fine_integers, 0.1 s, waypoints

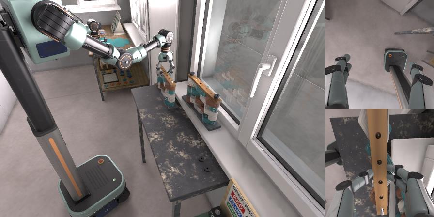R 628 -194 184, 0 0 -100, 93 -38 0, 26, tips 0 -21 145, 12 22 146, -12 21 146. L 424 327 174, 0 0 -100, 0 -100 0, 126, tips 0 75 145, 12 -74 147, -12 -74 147. Base. Camera -112 -1030 782, 51 59 -62, 76 -65 0
62796,-19353,18436,26060,17544,-93,2571,0,-2129,14489,1152,2162,14601,-1151,2142,14614,42397,32684,17409,31406,-1,0,12610,0,7514,14544,1151,-7407,14654,-1152,-7407,14654,0,0,0

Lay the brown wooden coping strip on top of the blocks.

62840,-19334,18322,26146,17437,-92,1084,0,-1023,14136,1151,1211,14350,-1152,1141,14314,42406,32575,17434,31410,0,15,12610,0,7515,14544,1152,-7410,14652,-1151,-7410,14652,-27,44,-1
